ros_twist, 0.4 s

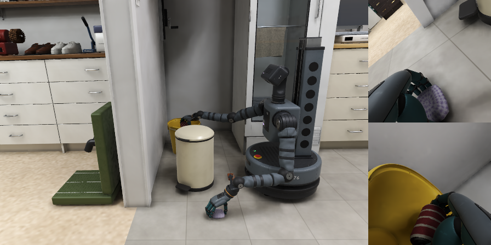R 625 -552 231, 23 -36 -90, 69 -60 42, 72, tips 15 3 124, 21 90 125, 4 89 126, -12 89 122, -28 85 109. L 434 300 14, 2 -3 -100, -100 -6 -1, 70, tips 15 -3 124, 21 -89 125, 4 -89 125, -12 -87 122, -27 -91 109. Camera 549 1455 898, 4 -95 -30, -100 -3 -3

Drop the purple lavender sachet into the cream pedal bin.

right_twist: {linear: {x: -0.009, y: 0.014, z: 0.042}, angular: {x: 0.02, y: 0.02, z: 0.07}}
right_gripper: {position: 0.096}
right_thumb: {thumb_x: 0.000, thumb_y: -0.035, thumb_z: -0.003}
right_index: {index_x: 0.000, index_y: 0.034, index_z: -0.002}
right_middle: {middle_x: 0.000, middle_y: 0.038, middle_z: -0.002}
right_ring: {ring_x: 0.000, ring_y: 0.031, ring_z: 0.000}
right_little: {little_x: -0.001, little_y: 0.042, little_z: -0.019}
left_twist: {linear: {x: 0.000, y: 0.000, z: 0.000}, angular: {x: 0.00, y: 0.00, z: 0.00}}
left_gripper: {position: 0.017}
left_thumb: {thumb_x: 0.007, thumb_y: -0.105, thumb_z: -0.018}
left_index: {index_x: -0.004, index_y: 0.056, index_z: -0.005}
left_middle: {middle_x: 0.000, middle_y: -0.002, middle_z: -0.001}
left_ring: {ring_x: 0.000, ring_y: 0.004, ring_z: -0.002}
left_little: {little_x: -0.001, little_y: -0.005, little_z: 0.000}
